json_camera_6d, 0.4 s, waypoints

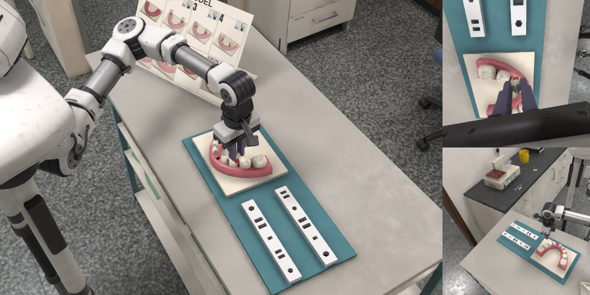R 39 14 1298, 2 65 76, -80 46 -38, 16. Base. Camera 1121, -1 -65 -76
{"arm": {"position": [0.039, 0.014, 1.298], "rotation": [0.598, 0.601, -0.530, -0.801, 0.463, -0.380], "gripper": 0.016}, "base": [0.000, 0.000, 0.000]}

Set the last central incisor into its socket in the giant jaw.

{"arm": {"position": [-0.008, -0.010, 1.340], "rotation": [0.621, 0.589, -0.518, -0.784, 0.478, -0.396], "gripper": 0.013}, "base": [0.000, 0.000, 0.000]}
